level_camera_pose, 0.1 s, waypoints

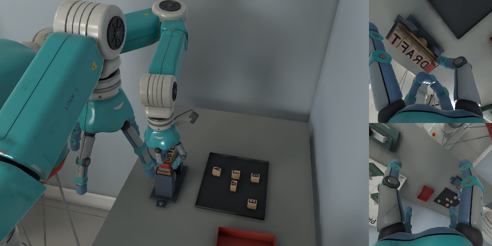R -117 380 435, 0 100 0, 44 0 90, 126, tips 0 -73 123, 72 0 123, 0 72 123, -72 0 123. L -47 597 663, 3 100 4, 97 -2 -23, 37, tips 0 25 123, 99 0 106, 0 -25 123, 17 0 87. Camera 704, 0 58 81, 100 0 0
R471595359500600500544500590126t500500500i500500500m500500500r500500500 L488649416503600504597498477037t500500500i500500500m500500500r500500500

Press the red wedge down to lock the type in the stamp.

L488647416503600504597498477036t500499500i499500499
